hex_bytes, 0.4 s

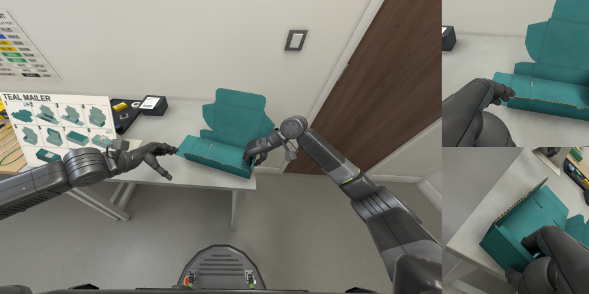R 139 509 361, 5 100 -1, -99 5 14, 3, tips 17 41 122, 20 61 124, 5 58 124, -12 55 120, -27 59 109. L -170 419 302, 68 73 2, 5 -2 -100, 96, tips 15 12 123, 21 -105 124, 4 -106 125, -13 -107 122, -28 -103 103. Base. Camera 1383, 0 75 67, 100 0 0

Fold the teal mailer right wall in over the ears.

76985E7FB7FD7DF5B4FFF7EE7FE8048017F37F78008008007F880380E8008008006F57F584A8E099F77E0038008008008008008008008008008008008007F97ED7FE800800800
